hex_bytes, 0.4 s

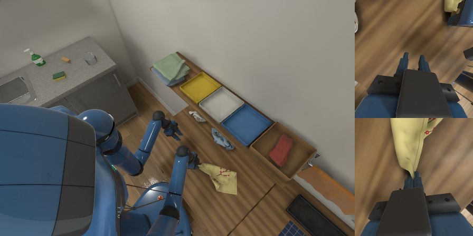R 28 1119 341, 33 94 -7, -22 1 -98, 6. L -80 1045 521, 47 86 -18, -35 0 -94, 30. Base. Camera 1138, -7 84 54, 100 9 0

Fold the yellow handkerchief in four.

7FF7FF8057FE800800C75800800800800800800AF4800800800
